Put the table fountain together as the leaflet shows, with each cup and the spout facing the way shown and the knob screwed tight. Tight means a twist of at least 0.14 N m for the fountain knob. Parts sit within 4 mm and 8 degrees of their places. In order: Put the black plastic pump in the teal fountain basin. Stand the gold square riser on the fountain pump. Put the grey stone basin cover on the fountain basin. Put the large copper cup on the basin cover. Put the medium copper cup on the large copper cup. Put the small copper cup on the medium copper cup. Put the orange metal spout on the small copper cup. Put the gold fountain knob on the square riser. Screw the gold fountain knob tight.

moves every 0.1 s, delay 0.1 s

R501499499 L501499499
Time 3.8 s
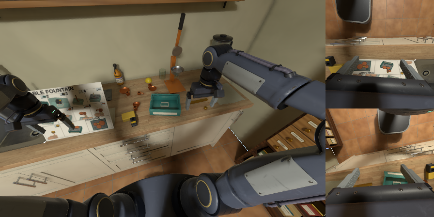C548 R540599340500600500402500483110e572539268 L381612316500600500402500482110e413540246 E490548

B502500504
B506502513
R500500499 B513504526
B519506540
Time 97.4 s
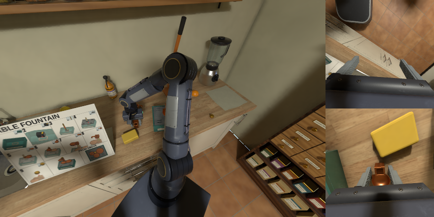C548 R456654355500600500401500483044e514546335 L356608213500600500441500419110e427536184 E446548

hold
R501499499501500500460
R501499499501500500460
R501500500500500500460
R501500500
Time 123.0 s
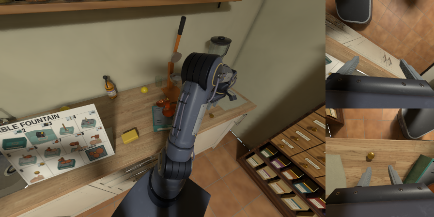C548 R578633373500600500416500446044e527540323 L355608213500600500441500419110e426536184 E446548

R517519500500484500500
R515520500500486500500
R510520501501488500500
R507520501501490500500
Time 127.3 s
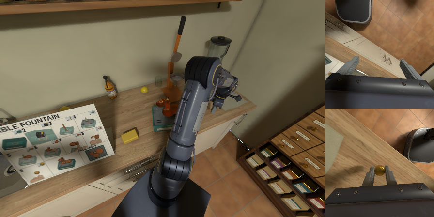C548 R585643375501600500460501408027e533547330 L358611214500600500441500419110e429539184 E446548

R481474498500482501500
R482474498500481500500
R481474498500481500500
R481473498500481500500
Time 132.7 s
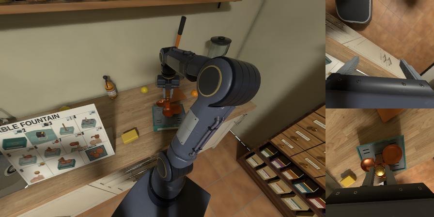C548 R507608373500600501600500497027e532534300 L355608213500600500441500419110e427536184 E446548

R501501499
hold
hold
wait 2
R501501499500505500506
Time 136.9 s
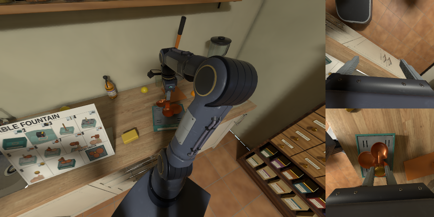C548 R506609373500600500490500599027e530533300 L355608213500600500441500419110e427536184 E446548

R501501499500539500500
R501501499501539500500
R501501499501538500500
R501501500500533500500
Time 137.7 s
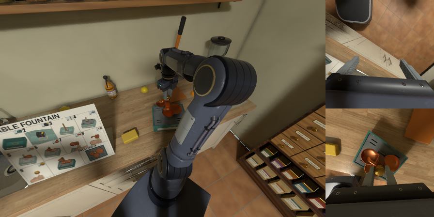C548 R507609373500600500573500568027e530533300 L355608213500600500441500419110e427536184 E446548

R501501499500503500500
hold
hold
R501501500500500500514
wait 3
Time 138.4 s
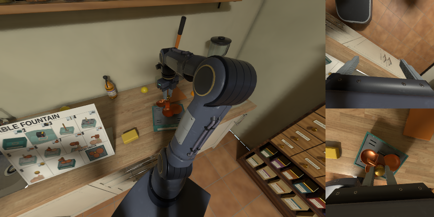C548 R507609373500600500576500565027e530533300 L355608213500600500441500419110e427536184 E446548

R501501499
hold
R501499499501494500500
R501499500500484500500
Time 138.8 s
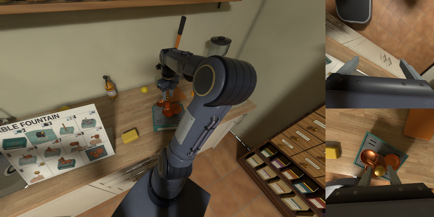C548 R507610372500600500576500564041e530533300 L355608213500600500441500419110e427536184 E446548

R501500500500470500500
R500500500500457500500
R500499499500449500500
R501499499500446500500
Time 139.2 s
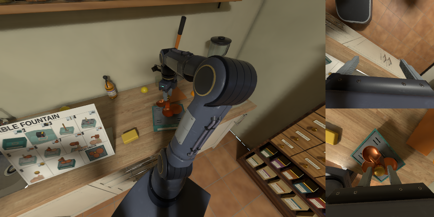C548 R507610373500600500545500589041e530533300 L355608213500600500441500419110e427536184 E446548

R501500499500445500500
R501500499500445500500
R500499500500446500500
R501499500500445500500
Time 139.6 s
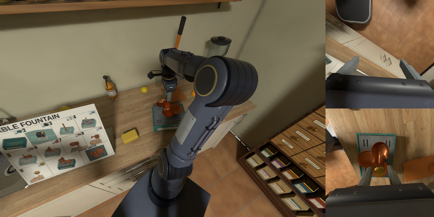C548 R506610373500600500469500595041e530533300 L355608213500600500441500419110e427536184 E446548

R501500499500446500500
R501500499500446500500
R501499499500446500500
R501499499500445500500
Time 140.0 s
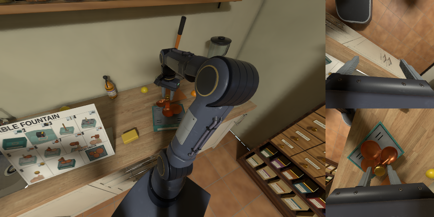C548 R506610373500600500410500544041e531533300 L355608213500600500441500419110e427536184 E446548

R501499499500446500500
R500500499500445500500
R501500499500446499500
R500500499500446499500
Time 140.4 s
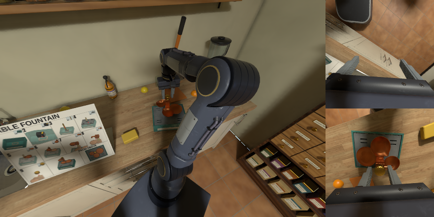C548 R506609372500600500406500466041e532533300 L355608213500600500441500419110e427536184 E446548

R501499499500445500500
R501499500500447500500e497499500
R501499500500446500500
R501500500500446500500
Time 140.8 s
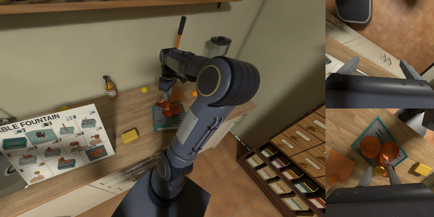C548 R506609372500600500458500409041e531533300 L355608213500600500441500419110e427536184 E446548

R500499499500445500500
R501499499500445500500
R501499499500445500500
R501500500501445500500
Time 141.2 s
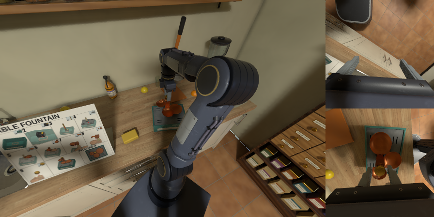C548 R506609372500600500534500406041e531533300 L355608213500600500441500419110e427536184 E446548

R501500500501446500500
R501499499500446500500
R501499499500452500500
R501499499500461500500
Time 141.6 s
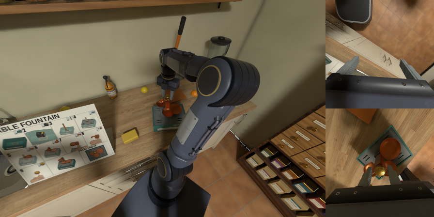C548 R507609372500600500591500458041e532534300 L355608213500600500441500419110e427536184 E446548

R501499499500476500500
R500499500500489500500
hold
hold
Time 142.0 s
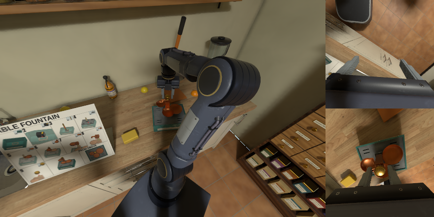C548 R507609373500600500600500497041e532534301 L355608213500600500441500419110e427536184 E446548

hold
R501499499500500500496
hold
hold
R501500499500500500496
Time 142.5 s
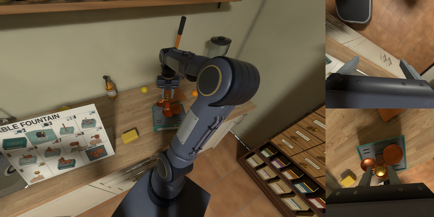C548 R507609373500600500600500497036e532534301 L355608213500600500441500419110e427536184 E446548

hold
R501500499500500500496
hold
R501499499500500500496
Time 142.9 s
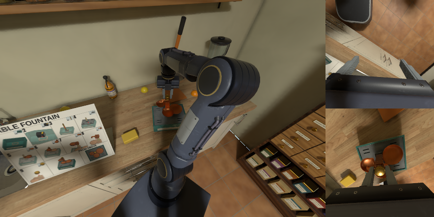C548 R507609373500600500600500497028e532534301 L355608213500600500441500419110e427536184 E446548

hold
hold
R501499499500506500500
R501499499500516500496
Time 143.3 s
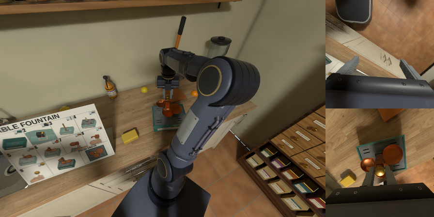C548 R507609372500600500600500496027e532534301 L355608213500600500441500419110e427536184 E446548

R501499499500529500500
R501499500500541500500
R501499500500549500500
R501500499500551500500
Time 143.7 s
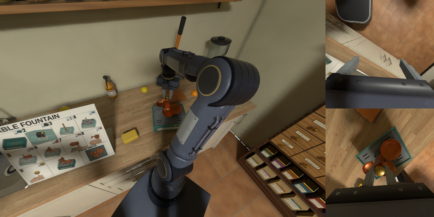C548 R507609372500600500587500450027e532534301 L355608213500600500441500419110e427536184 E446548

R500500499501551500500
R500500499501551500500
R500500500500552500500
R501500500500552501500
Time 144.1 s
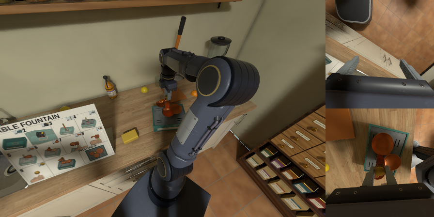C548 R507609372500600500530500405027e532534300 L355608213500600500441500419110e426536184 E446548

R501500499500552501500
R501500499501552500500
R501500500500552500500
R501500500500552500500
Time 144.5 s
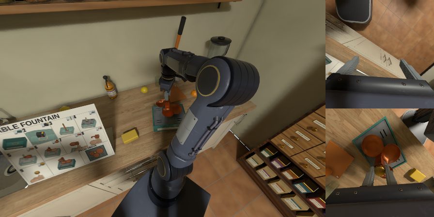C548 R506609372500600500457500410027e531533300 L355608213500600500441500419110e427536184 E446548

R501500500500552500500
R501500500500552500500
R501500500500551500500
R501500499500552500500
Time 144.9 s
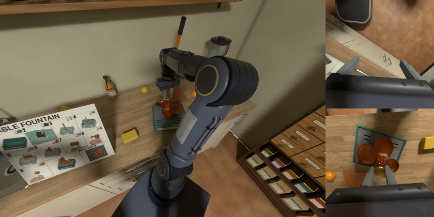C548 R506609372500600500407500464027e531533301 L355608213500600500441500419110e427536184 E446548

R501500499501552500500
R501500499501551500500
R501500500500552500500
R501500500500552500500
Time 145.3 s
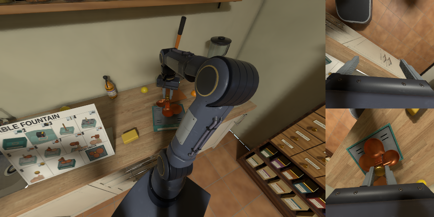C548 R506609372500600500407500537027e531533300 L355608213500600500441500419110e427536184 E446548

R501500500500553500500
R501500499500552500500
R501500499500551500500
R501500499501552500500
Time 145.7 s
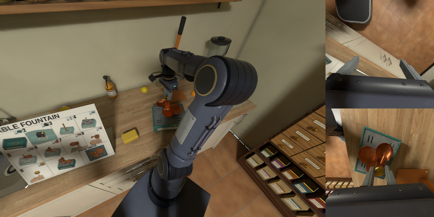C548 R506609373500600499458501591027e530533300 L355608213500600500441500419110e427536184 E446548

R501500500501552500500
R501500500501552501500
R501500500500552501500
R501500500500551500500
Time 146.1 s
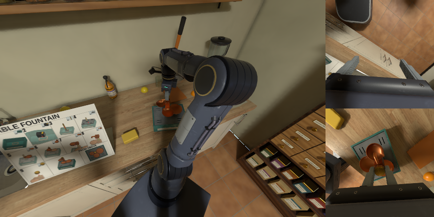C548 R507610373500600500532500595027e530533300 L355608213500600500441500419110e427536184 E446548

R501500499500546500500
R501500499501537500500
R501500499501524500500
R501500499500510500500
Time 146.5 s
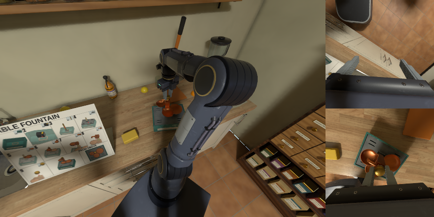C548 R507610373500600500580500560027e530533300 L355608213500600500441500419110e427536184 E446548

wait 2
R501500500500500500514
R501500500500500500511
hold
R501500499
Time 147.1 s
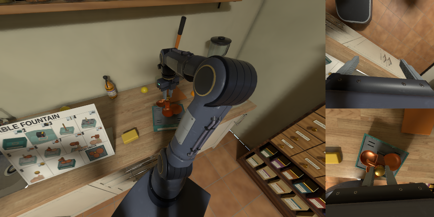C548 R507610373500600500583500556027e530533300 L355608213500600500441500419110e427536184 E446548

hold
hold
R500499499500498500500
R500499500500490500500
R500499500500478500500
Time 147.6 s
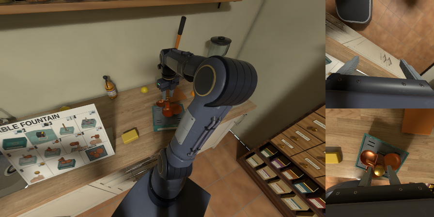C548 R507610372500600500582500557038e530533300 L355608213500600500441500419110e427536184 E446548

R501499500500464500500
R501499499500455500500
R501500499500449500500
R501500499500449500500
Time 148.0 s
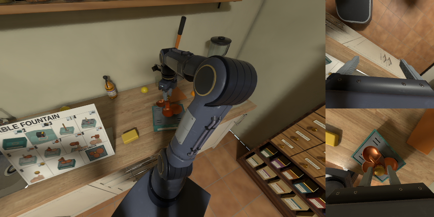C548 R506609373500600500547500588038e530533300 L355608213500600500441500419110e427536184 E446548

R501500500500448500500
R501500500500448500500
R501499499500448500500
R501499499500448500500
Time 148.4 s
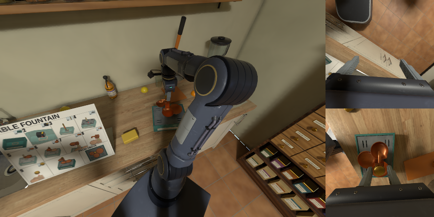C548 R506610373500600500475500597038e531533300 L355608213500600500441500419110e427536184 E446548

R501499499500448500500e497500499
R500500499500448500500
R501500499500450500500
R501500499500448500500
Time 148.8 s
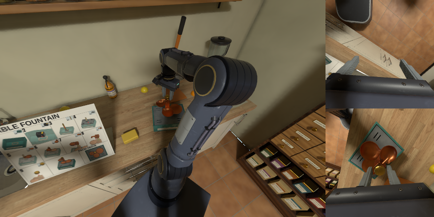C548 R506609373500600500416500554038e530533300 L355608213500600500441500419110e427536184 E446548

R501500499500448500500
R500499499500448500500
R501499499500447500500
R501499500500449500500
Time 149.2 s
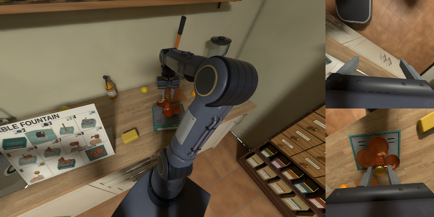C548 R506609372500600500402500481038e531533300 L355608213500600500441500419110e427536184 E446548

R501500500500449500500
R501500499500448500500
R501499499500447500500
R501499499500448500500
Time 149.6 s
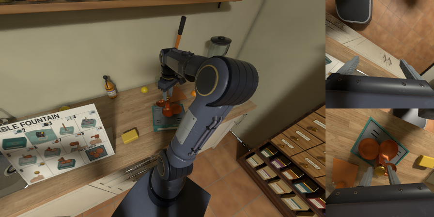C548 R506610372500600500441500419038e531533300 L355608213500600500441500419110e427536184 E446548

R501499500500449500500
R501500500500449500500
R501499499501449500500
R501499499501448500500
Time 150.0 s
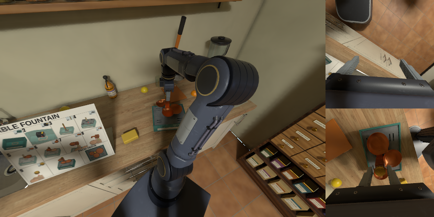C548 R507609372500600500513500401038e531533301 L355608213500600500441500419110e427536184 E446548

R501499499500448500500
R500500499500449500500
R500500500500449500500
R501500499500450500500
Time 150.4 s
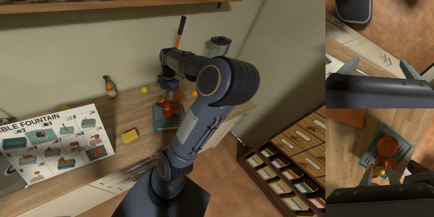C548 R507609372500600500577500436038e532534301 L355608213500600500441500419110e427536184 E446548

R501500499500459500500
R501499499500469500500
R501499500500484500500
hold
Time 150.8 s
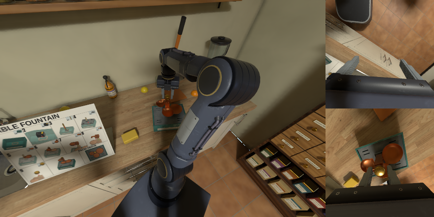C548 R507609372500600500600500492038e532534301 L355608213500600500441500419110e427536184 E446548

hold
hold
R501499499501500500496
hold
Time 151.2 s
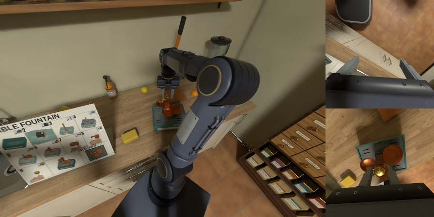C548 R507609373500600500600500496038e532534301 L355608213500600500441500419110e427536184 E446548

hold
hold
R501500499500500500496
R501500499500500500496
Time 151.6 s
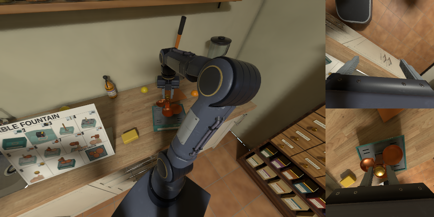C548 R507609373500600501600500497032e533534300 L355608213500600500441500419110e427536184 E446548

R501500499500500500496
R500499500500500500496
R500499500500500500496
hold
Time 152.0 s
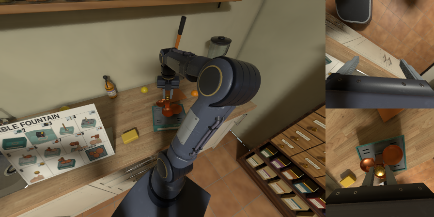C548 R507609373500600500600500497027e532534301 L355608213500600500441500419110e427536184 E446548

R501499499500506501500
R501500499500516501500
R501500499500529500500
R501500499500541500500
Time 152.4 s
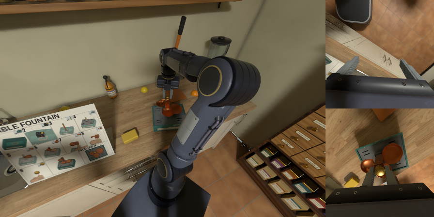C548 R507609373500600500598500481027e532534300 L355608213500600500441500419110e427536184 E446548

R501499499500548500500
R501499499500551501500
R501500500500551501500
R501500500500552500500
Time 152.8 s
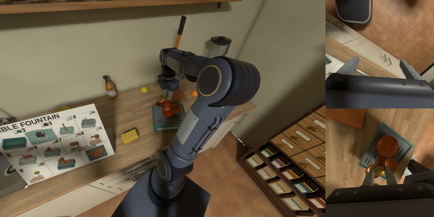C548 R507609372500600500563500422027e532534300 L355608213500600500441500419110e427536184 E446548

R500500499500551500500
R500499499500552500500
R501499499500552500500
R501499499500552500500
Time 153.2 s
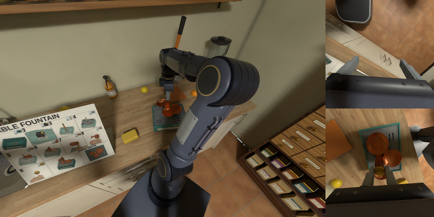C548 R506609372500600500493500400027e532533300 L355608213500600500441500419110e427536184 E446548

R501500499501552500500
R501500499501552500500
R501500500500551500500
R501500500500553500500
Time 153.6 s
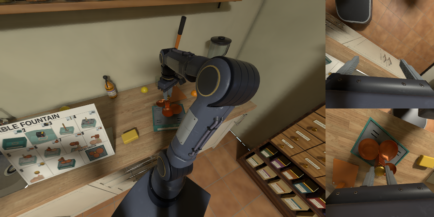C548 R506609372500600500427500432027e532533300 L355608213500600500441500419110e427536184 E446548

R501500500500552500500
R501500499500552500500
R501500499500552500500
R501500499501551500500
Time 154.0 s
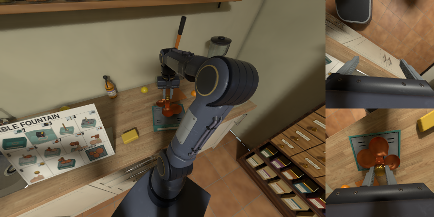C548 R506610372500600500400500501027e531533300 L355608213500600500441500419110e427536184 E446548

R501500500500552500500
R501500500500551500500
R501500500500553500500
R501500499501552500500
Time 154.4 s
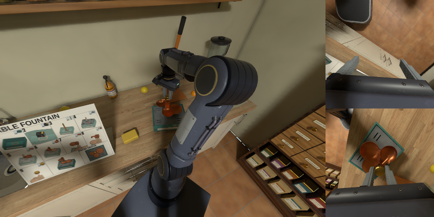C548 R506610373500600500428501569027e531533300 L355608213500600500441500419110e427536184 E446548

R501500499501551500500
R501500499500552501500
R501500500500551501500
R501500500500552500500
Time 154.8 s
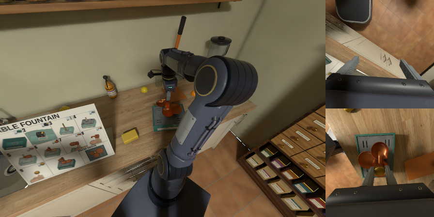C548 R507610373500600500494500600027e530533300 L355608213500600500441500419110e427536184 E446548

R501500500500553500500e496498499
R501499500501552500500
R501499500501547500500
R501499500501536500500
